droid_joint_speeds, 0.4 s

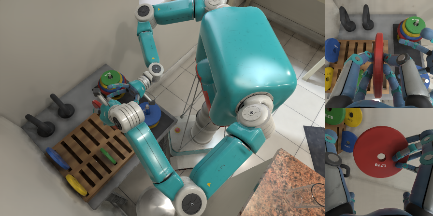R joints 77 28 -86 110 -24 -57 128, 498 98 975, 74 67 0, 28 -31 91, 126, tips 0 -86 115, 86 0 115, 0 86 115, -86 0 115. L joints 61 51 -30 109 -108 77 -33, 543 150 1025, 48 -51 -71, -18 -85 49, 16, tips 0 14 123, 15 0 123, 0 -15 123, -16 0 123. Torso joints 379. Base. Camera 382 499 1670, -7 -47 -88, -99 11 2

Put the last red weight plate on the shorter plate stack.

[0.03, -0.04, 0.01, -0.05, 0.05, 0.01, -0.02, 0.00, 0.000, 0.000, 0.000, 0.000, 0.000, 0.000, 0.000, 0.000, 0.000, 0.000, 0.000, 0.000, 0.00, 0.00, 0.00, 0.00, 0.00, 0.00, 0.00, 0.99, 0.000, 0.000, 0.000, 0.000, 0.000, 0.000, 0.000, 0.000, 0.000, 0.000, 0.000, 0.000, 0.000, 0.000, 0.000, 0.000]
